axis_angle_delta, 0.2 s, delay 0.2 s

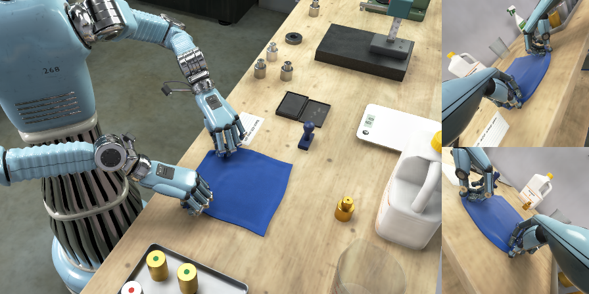R 448 291 18, 1 1 -100, 38 92 1, 5, tips 16 71 128, 26 91 127, 7 94 127, -11 91 122, -28 94 106. L 302 415 18, 1 0 -100, -97 -24 -1, 3, tips 16 -77 127, 26 -95 128, 7 -97 127, -11 -91 122, -28 -94 106. Camera 1033 176 825, -66 22 -72, 32 95 -1

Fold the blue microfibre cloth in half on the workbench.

right position: 0.1 -0.3 -0.7; rotation: -0.95 0.18 -0.25 0.6; gripper: 0.0; thumb: 0.2 2.1 -0.8; index: -0.5 -1.3 -0.5; middle: -0.1 -0.6 -0.3; ring: 0.0 0.0 0.0; little: 0.0 0.0 0.0
left position: -0.1 0.1 -0.3; rotation: -0.20 0.96 0.20 0.4; gripper: 0.0; thumb: 0.2 -2.4 -1.0; index: -0.3 1.2 -0.5; middle: -0.1 0.8 -0.3; ring: 0.0 0.0 0.0; little: 0.0 0.1 0.0
